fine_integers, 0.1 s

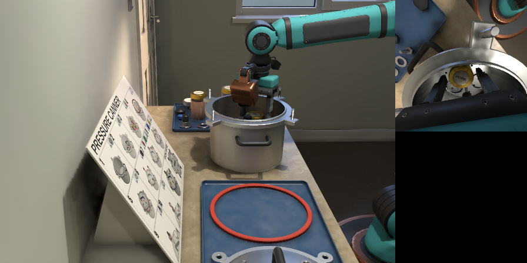R 541 -53 972, 0 0 -100, -80 59 0, 68. Camera 820 1115 1439, -9 -91 -40, -100 9 0
54118,-5313,97173,14148,-28026,12,6762

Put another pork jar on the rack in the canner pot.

54174,-5474,101781,14152,-28040,32,6762
